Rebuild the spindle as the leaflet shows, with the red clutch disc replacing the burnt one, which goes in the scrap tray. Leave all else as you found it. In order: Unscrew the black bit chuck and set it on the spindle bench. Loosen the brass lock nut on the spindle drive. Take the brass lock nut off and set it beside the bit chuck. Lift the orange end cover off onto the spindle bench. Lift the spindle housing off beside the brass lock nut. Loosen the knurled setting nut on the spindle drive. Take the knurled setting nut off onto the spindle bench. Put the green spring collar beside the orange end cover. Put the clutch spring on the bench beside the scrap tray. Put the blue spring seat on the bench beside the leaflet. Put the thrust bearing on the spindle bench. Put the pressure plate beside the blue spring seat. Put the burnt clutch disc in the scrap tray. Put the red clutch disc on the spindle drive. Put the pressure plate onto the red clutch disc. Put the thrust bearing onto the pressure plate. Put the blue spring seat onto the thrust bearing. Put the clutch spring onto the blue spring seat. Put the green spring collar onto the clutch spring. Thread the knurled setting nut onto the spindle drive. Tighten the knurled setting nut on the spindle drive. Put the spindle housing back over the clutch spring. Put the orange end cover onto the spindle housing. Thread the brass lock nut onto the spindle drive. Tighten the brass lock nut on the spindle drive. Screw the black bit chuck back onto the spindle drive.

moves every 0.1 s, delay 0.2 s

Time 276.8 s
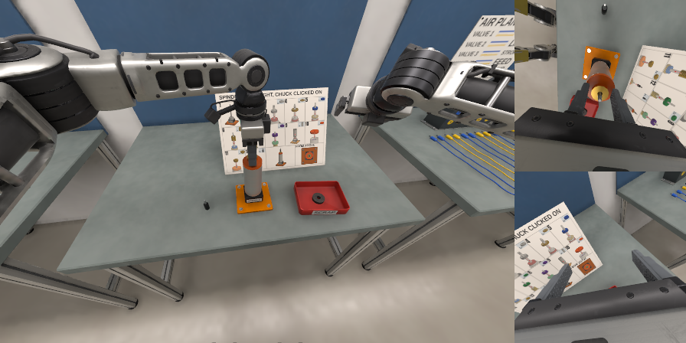C546 R569559358523565573595500470110e614531275 L495581338500600500495500600029e431523304 E500546

L500500500500554500500
L500500499500554500500e500500500
L500500499500554500500
L500500499500554500500
L499500499500554500500
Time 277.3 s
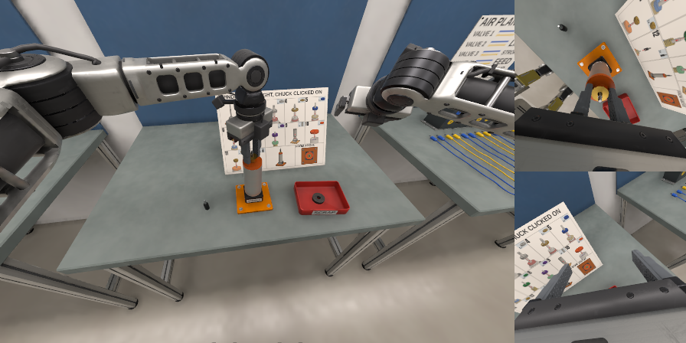C546 R569559357523565573595500470110e614531275 L495581339500600500579500561029e431524304 E500546

L499500499500554500500e499502500
L499500499500554500500
L499500499500554500500
L498500499499554500500e500500500
L498500499499554501500
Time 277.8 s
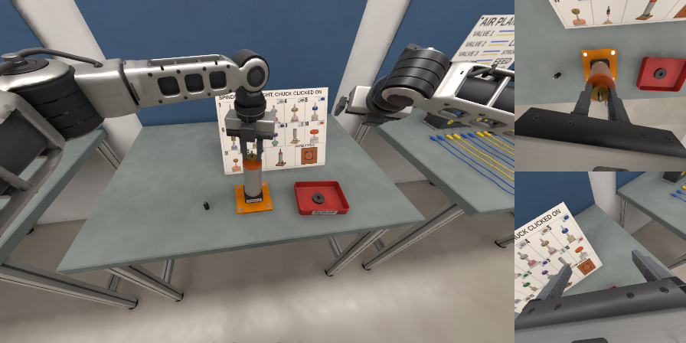C546 R568559358523565573595500470110e614531275 L495582339500600500594500465029e431526304 E500546

L498500499500554501500
L498500499500555500500
L497500499500554500500e499499500
L497500500500554501500
L498500500500554501500
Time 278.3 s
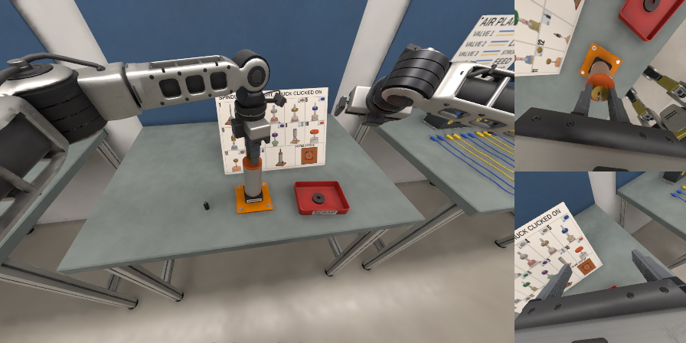C546 R568559358523565573595500470110e614531275 L495582338501600500520500402029e431527304 E500546

L498500500500554500500
L499500500500554500500e500499500
L499500500500554501500
L499500500500554501500
L499500500500554500500
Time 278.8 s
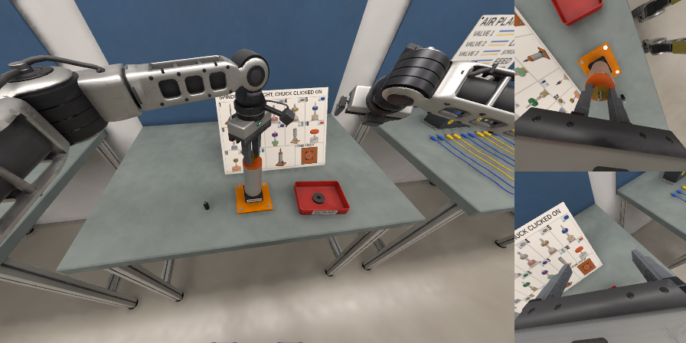C546 R569559358523565573595500470110e614531275 L495581338500600500428500431028e431527304 E500546

L499500500500554500500e500498500
L499500500500554500500
L499499500500554500500
L499499500500554500500
L499499500500551500500
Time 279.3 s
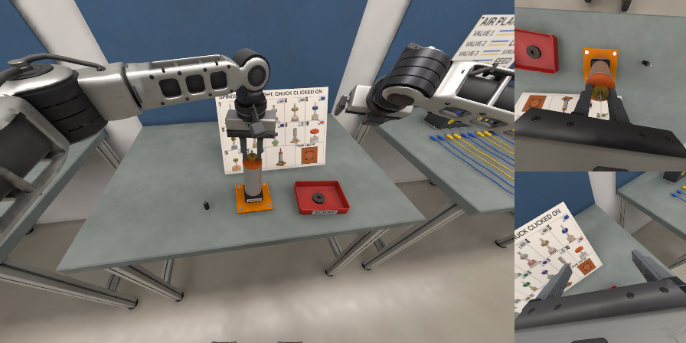C546 R569559358523565573595500470110e614531275 L495581338500600500403500525028e431528304 E500546

L499499500500532500500e500497500
hold
hold
L499499500500500500500
hold
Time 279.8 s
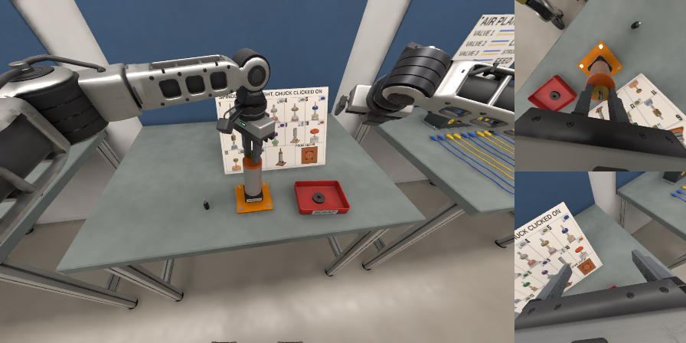C546 R568558358523565573595500470110e614531275 L495581338500600500433500574028e431528304 E500546

L499499500500496500514
L499499500500477500512
L499500500500457500500
L500501500500448500500
L500500500500447500500e500498500
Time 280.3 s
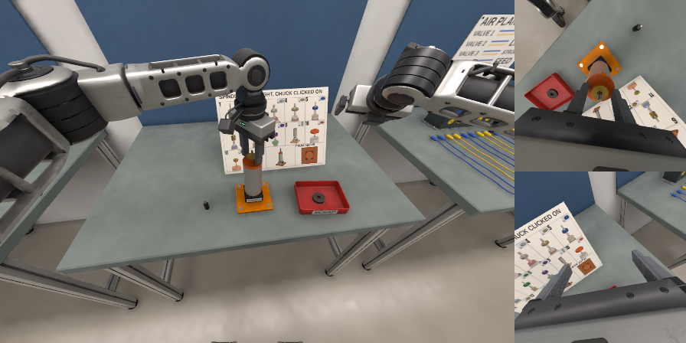C546 R569558358523565573595500470110e614531275 L495581338500600500418500558040e431528304 E500546

L500500500500447500500
L500500500500447500500
L500500500500446500500e498498499
L500500500500446500500
L500500500500447500500
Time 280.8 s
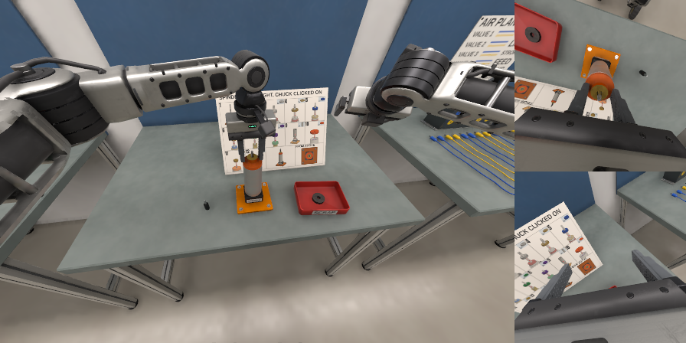C546 R569559358523565573595500470110e614531275 L495582338500600500407500463040e431528304 E500546

L500500500500447500500e500499500
L500500500500447500500
L500500500500447500500
L500500500500446500500e501496500
L500500500500446500500
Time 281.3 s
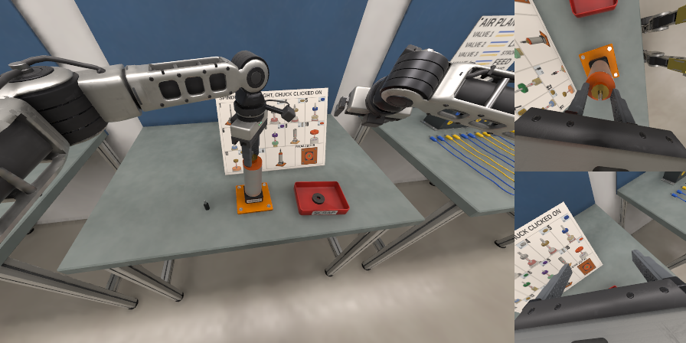C546 R569559358523565573595500470110e614532275 L495582338500600500481500402040e431528304 E500546

L501499500500447500500
L500500500500447500500
L500501500500447500500e500498500
L500500500500447500500
L500500500500447500500
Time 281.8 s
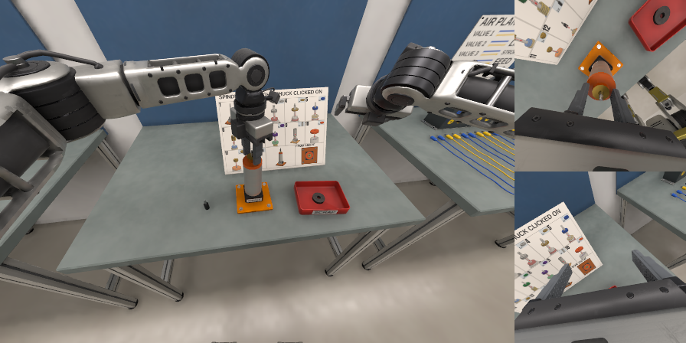C546 R569559358523565573595500470110e614531275 L495581339500600500572500431040e431526304 E500546

L500500500500446500500e501497500
L499500500500446500500
L500499500500450500500
L500499500500469500500
L500500500500492500477
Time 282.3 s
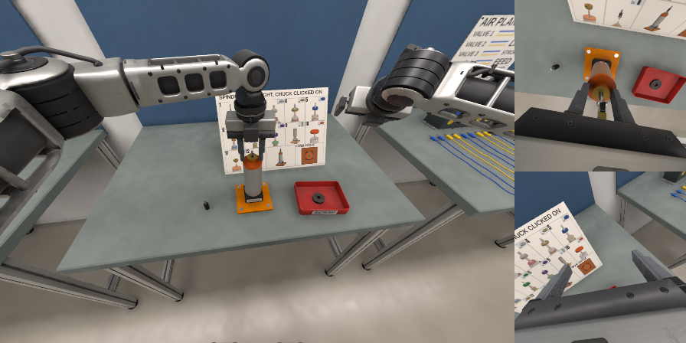C546 R569559358523565573595500470110e614531275 L494581339500600500597500523040e431525304 E500546

L500500500500518500500
L498500499500537500500e499498500
L498500499500545500500
L498500499500547500500
L498500499500548501500
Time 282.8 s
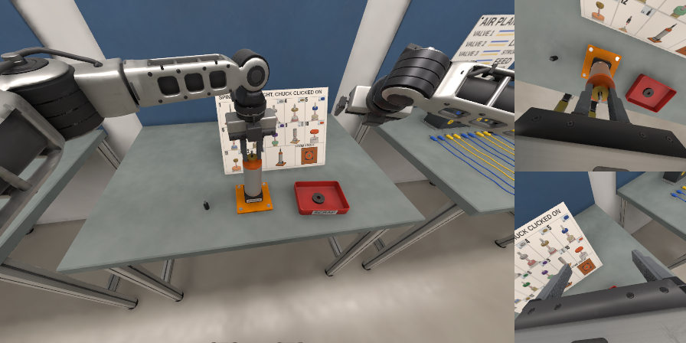C546 R568559358523565573595500470110e614531275 L495581339500600500600500506028e431525304 E500546

L498500500500547501500
L498500500500547501500e500501500
L498500500500544501500
L498500500500528501500
hold
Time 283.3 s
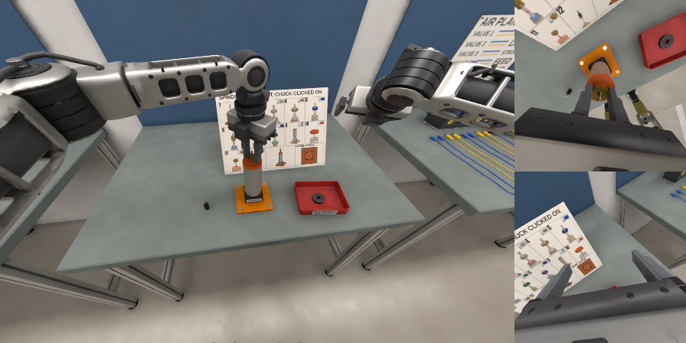C546 R568559358523565573595500470110e614531275 L495582339500600500569500428028e431527304 E500546

L497500500500502501500
hold
L497500500500504501500
L497500500500520501500
L498501500500535501500e501497500
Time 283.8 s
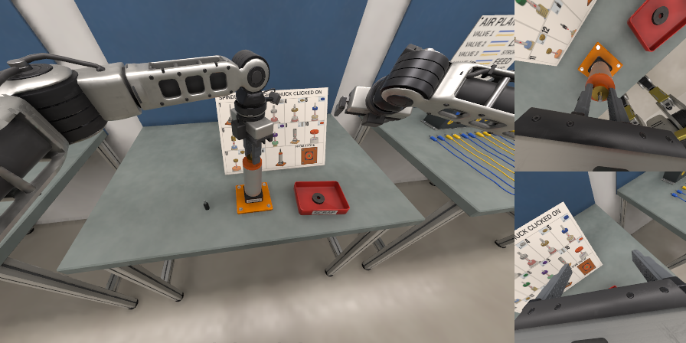C546 R568559358523565573595500470110e614531275 L495582339500600500556500417028e431527304 E500546

L497501500500536501500
L497501501500530501500
L497501501500526501500
L497501501500526501500
L498501501500526501500
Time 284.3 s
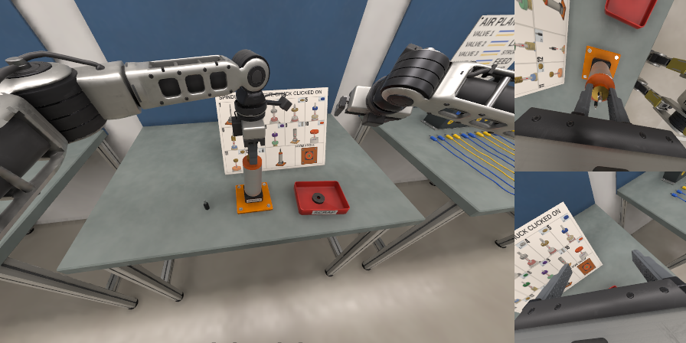C546 R569559358523565573595500470110e614531275 L495582339500600500505500400028e431527304 E500546

L498500501500525501500
L498500501500525501500
L498500501500526501500
L497500501500526501500e498497499
L497500501500526500500
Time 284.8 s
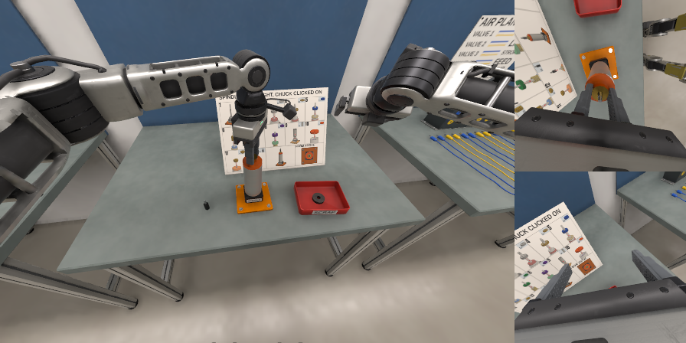C546 R569559358523565573595500470110e614531275 L495582338500600500459500409028e431528305 E500546

L498500501500525500500
L498500502500525501500
L498500502501526501500
L498500502501526500500
L498500502500526500500
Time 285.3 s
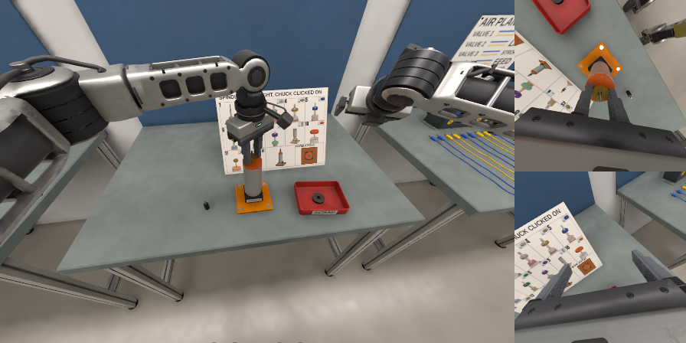C546 R569559358523565573595500470110e614531275 L495582338500600499422500437028e431528305 E500546

L498500502500525500500
L498500502501519501500e500498500
L500500500500497500500
hold
hold
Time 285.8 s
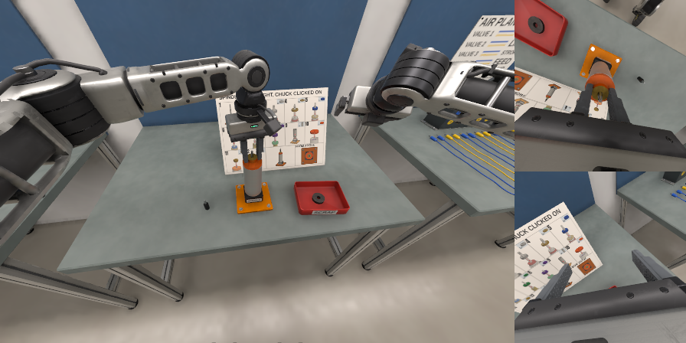C546 R568559358523565573595500470110e614532275 L495582338500600500405500470028e431529305 E500546

hold
hold
L500500500500505500500
L500500500500511500500
L500500500500514500500
L500500500500514500500
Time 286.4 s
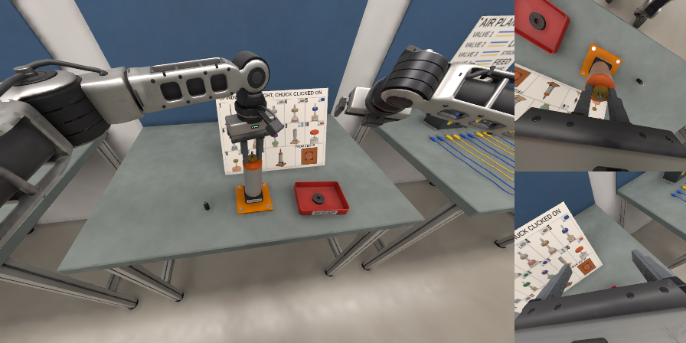C546 R569559358523565573595500470110e614532275 L495582338500600499406500467028e431529305 E500546

L500500500500515500500
L500500500500514500500
L500500500500509500500
hold
hold
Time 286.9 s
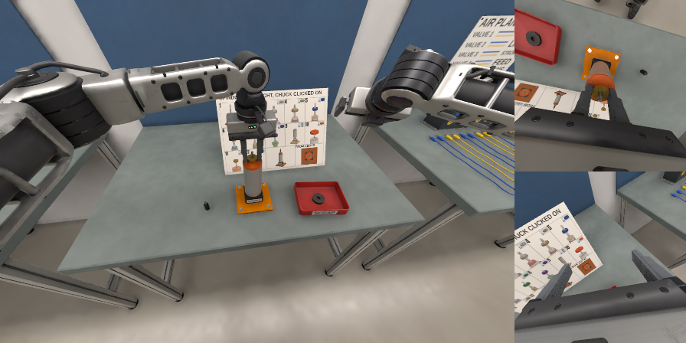C546 R569559358523565573595500470110e614532275 L495582338500600499401500489028e431529305 E500546

L500500500500502500519
L500498500
L500484500
L497470500
L489471497
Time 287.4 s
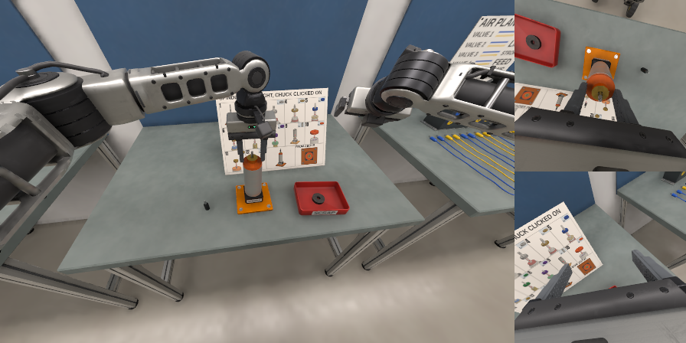C546 R569559358523565573595500470110e614532275 L495581338500600499400500491047e432528304 E500546

L479481494500500500495
L466499490e467498492
L457516488e458505488
L455529488
L458535489
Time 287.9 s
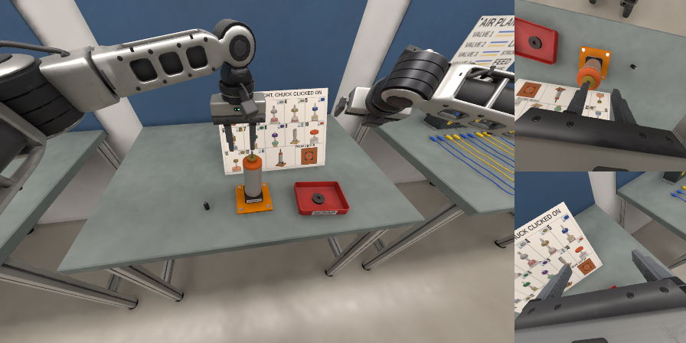C546 R568559358523565573595500470110e614532275 L484572335500600500400500491042e418525301 E500546

L462539490
L465542491
L470546492
L475548493
L483547496501500500500
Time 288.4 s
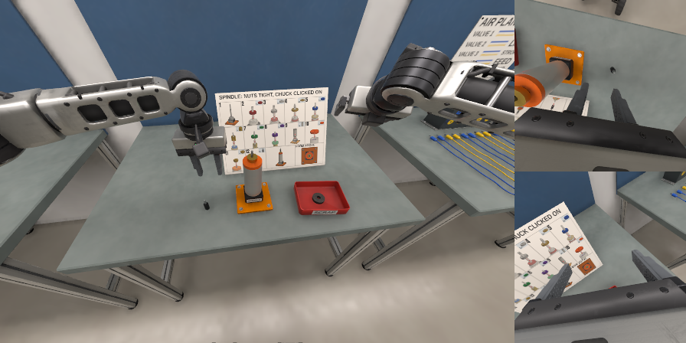C546 R569559358523565573595500470110e614531275 L463593330500600499400500491042e400536292 E500546

L490544498e498515496
L496530499
L499515500
L500507500
L500504500
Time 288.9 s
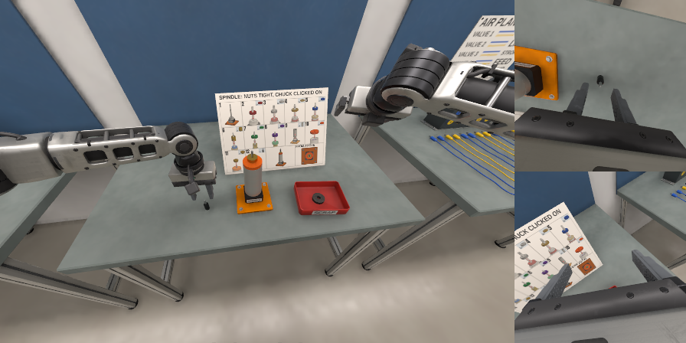C546 R569559358523565573595500470110e614531275 L456614328500600500400500491042e397543289 E500546

hold
hold
hold
L500513500
L500526500
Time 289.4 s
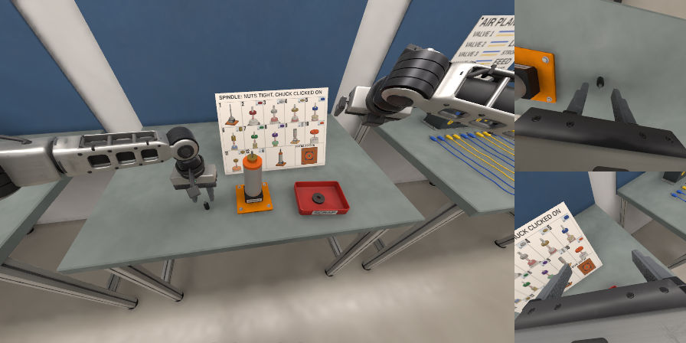C546 R569559358523565573595500470110e614531275 L456615328500600500400500491042e397544289 E500546

L500529500
L500524500
L501514500
L500506499
L500501500
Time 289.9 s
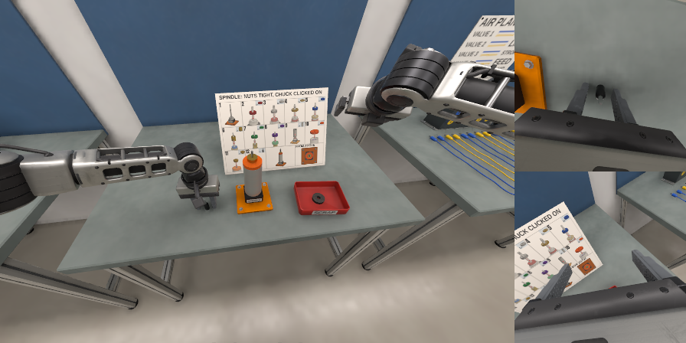C546 R569559358523565573595500470110e614531275 L456628328500600500400500491042e400550289 E500546

hold
L500499500500500500465
hold
hold
L500500501
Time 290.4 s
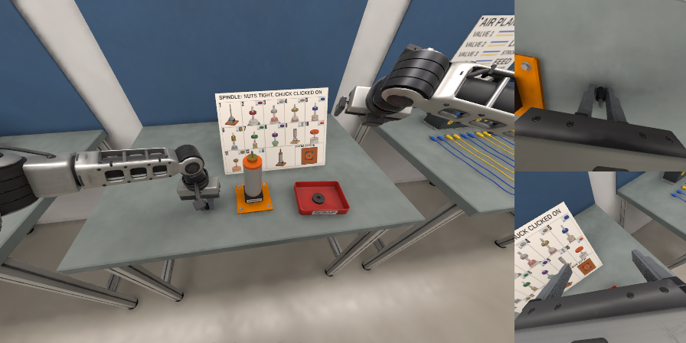C546 R569559358523565573595500470110e614531275 L456628328500600500400500491015e400550289 E500546

hold
hold
hold
L500494500
L501486500
L505471501
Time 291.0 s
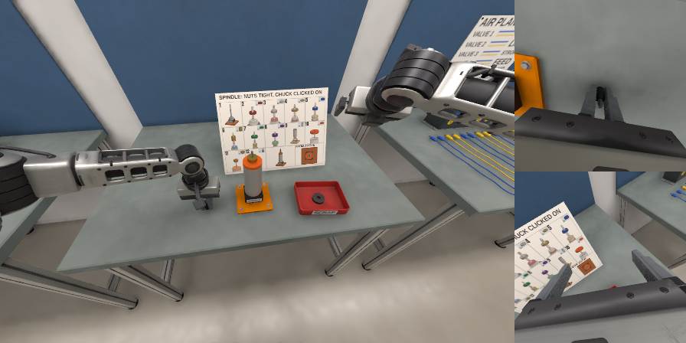C546 R569559358523565573595500470110e614531275 L456628328500600500400500491015e400549289 E500546

L512458502
L519451505
L524450506e514476514
L526451506
L527453506
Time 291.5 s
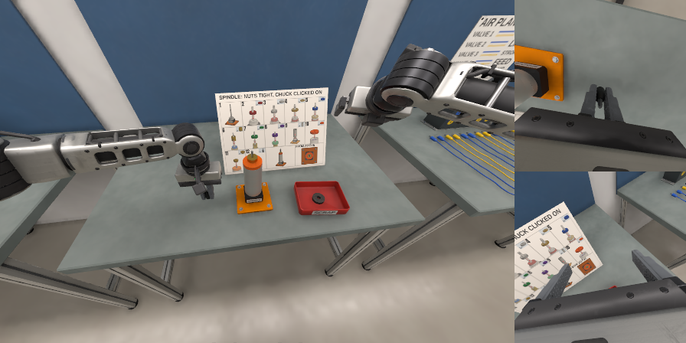C546 R569559358523565573595500470110e614532275 L462608329500600500400500491015e402540293 E500546

L529456508
L531457509
L533457509
L534458509
L534464509
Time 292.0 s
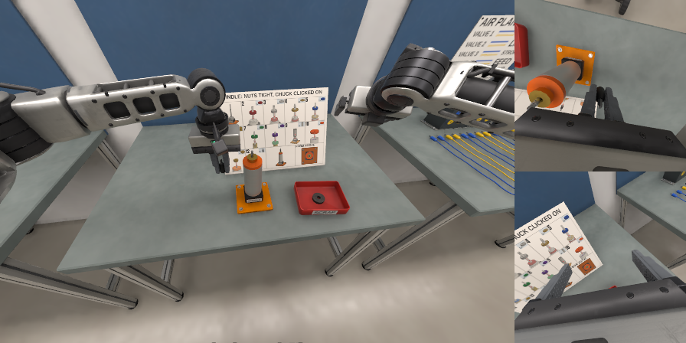C546 R569559358523565573595500470110e614531275 L478583333500600500400500491015e416529300 E500546

L533471509e536482508
L526486507e527490505
L517500505500500500500e518497503
L508507502
L502506501
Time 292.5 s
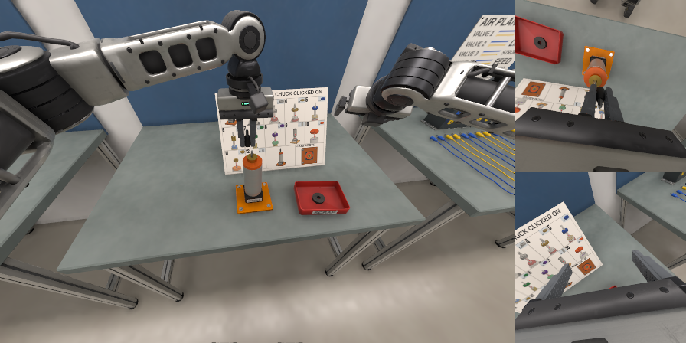C546 R568559358523565573595500470110e614531275 L494569338500600500400500491015e432523304 E500546

L499505500
L498504500
hold
hold
hold
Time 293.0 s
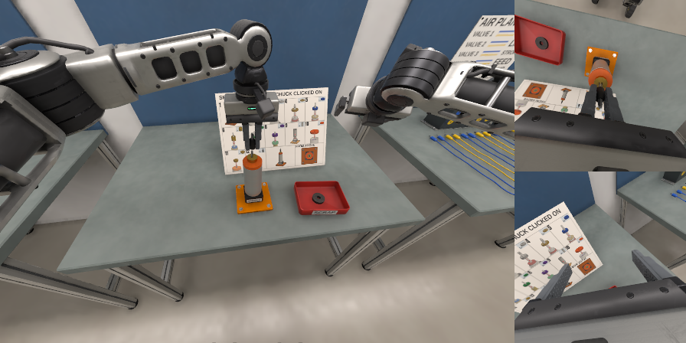C546 R569559358523565573595500470110e614531275 L495571338500600500400500491015e432524304 E500546

L500501500
L499503500
L499504500
L499504500
L500505500
L500505500
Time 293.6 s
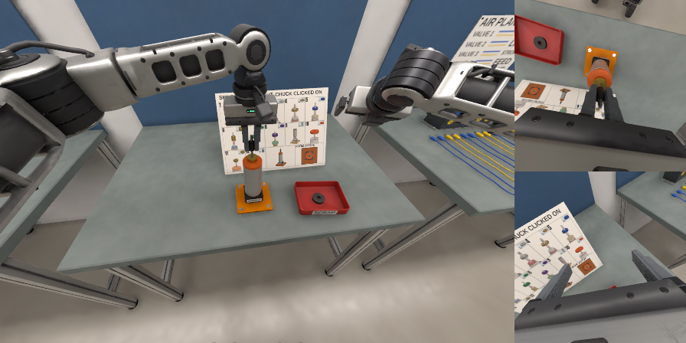C546 R569559358523565573595500470110e614531275 L495573338500600500400500491015e431525304 E500546

L500505500
L500508500
L500500500500500500500
hold
hold
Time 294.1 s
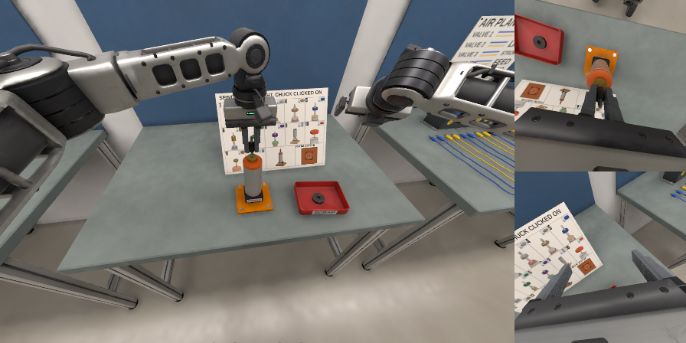C546 R569559358523565573595500470110e614531275 L495574338500600500400500491015e431525304 E500546

hold
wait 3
L501501500
L502501499499500500500
hold
L501501499499500500500
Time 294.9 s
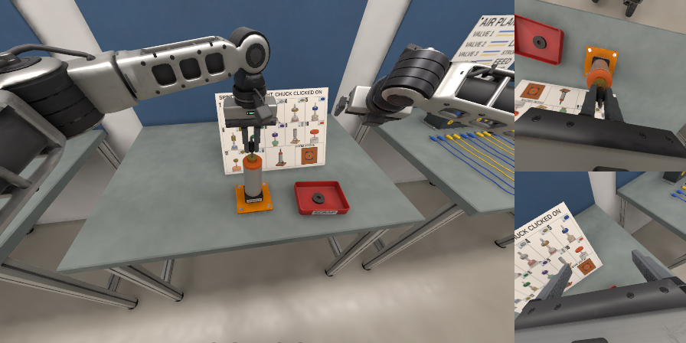C546 R569559358523565573595500470110e614531275 L495574338500600500400500491015e432525304 E500546

hold
L500502500
L500504500
L500506499
L500506499
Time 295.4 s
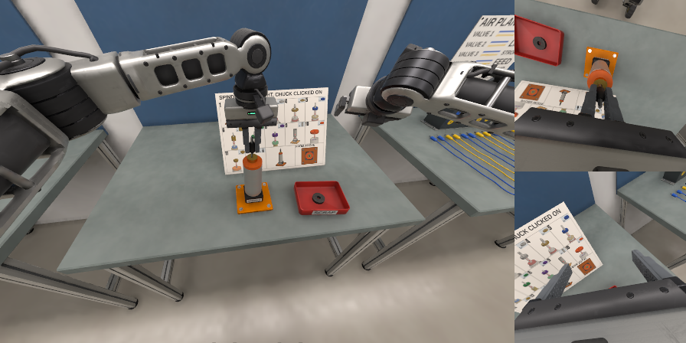C546 R569559358523565573595500470110e614531275 L495575338500600499400500491015e432526304 E500546

L500505499
L500503499
hold
hold
L500501499
L499500499
L499499499
L499498499
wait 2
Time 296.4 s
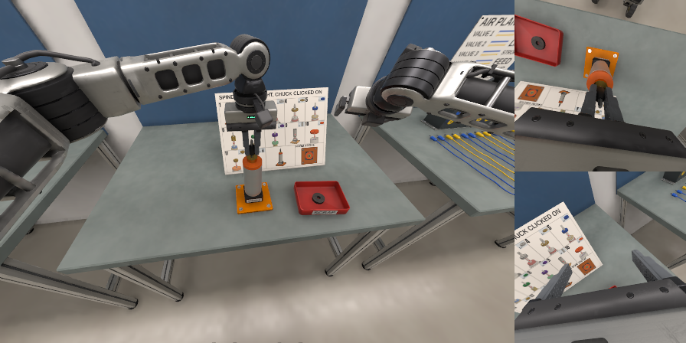C546 R569559357523565573595500470110e614531275 L495576338500600499400500491015e431527304 E500546

L500500500500500500500
hold
hold
hold
L500500500500500500519
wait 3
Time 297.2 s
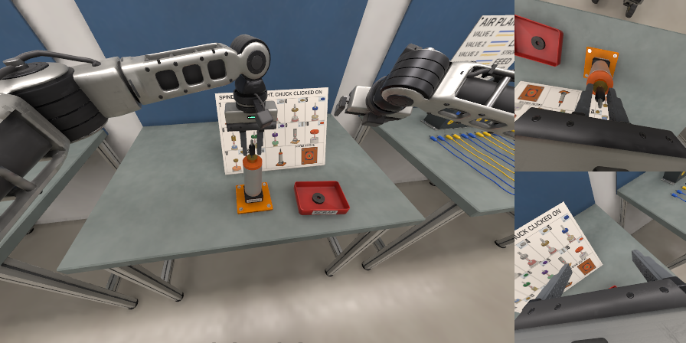C546 R569559358523565573595500470110e614531275 L495576338500600499400500491034e431527304 E500546

L499491500500500500540
L499470500500500500540
L495455498500500500540
L485456493500500501536
L471467488
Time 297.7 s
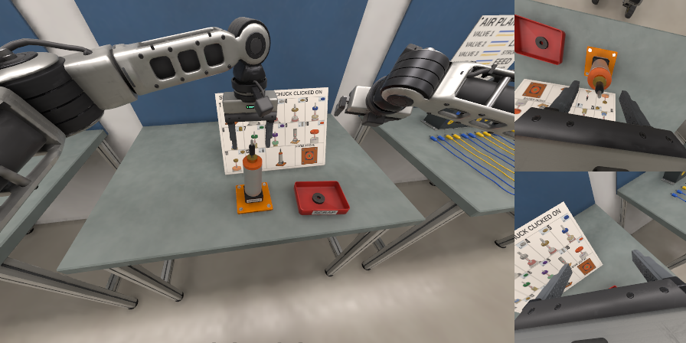C546 R569559358523565573595500470110e614531275 L494565338500600499400500491103e431522304 E500546

L459480484e460490488
L452490481e450489481
L449496480500500500500e449492477
L449499479e451497474
L450501478
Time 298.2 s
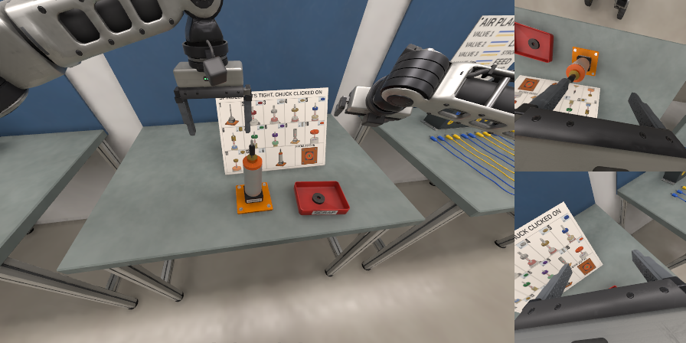C546 R569559358523565573595500470110e614531275 L472555329500600500400500491110e410515296 E500546

L455502480
L465503485
L478503491
L490502496
hold
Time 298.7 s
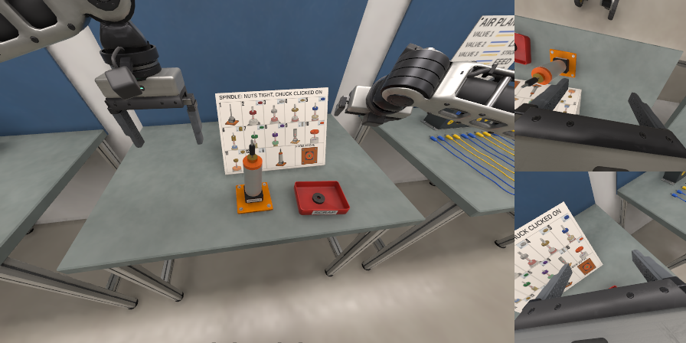C546 R569559358523565573595500470110e614531275 L452555320500600500400500491110e392518284 E500546

hold
hold
hold
hold
hold
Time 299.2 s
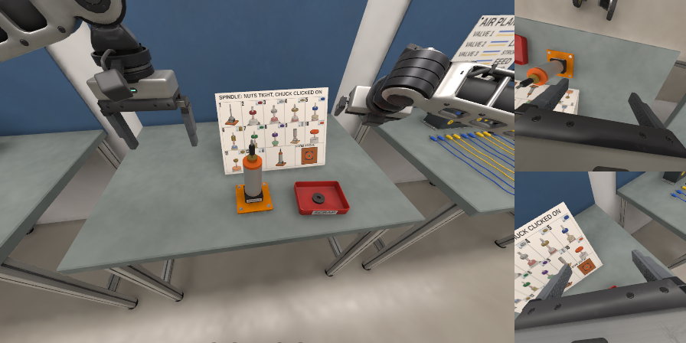C546 R569559358523565573595500470110e614531275 L451555320500600500400500491110e392518283 E500546

hold
hold
hold
hold
hold
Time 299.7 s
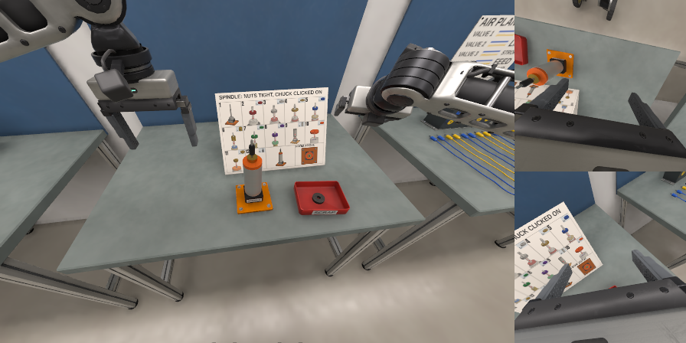C546 R569559358523565573595500470110e614531275 L451555320500600500400500491110e392518283 E500546

done
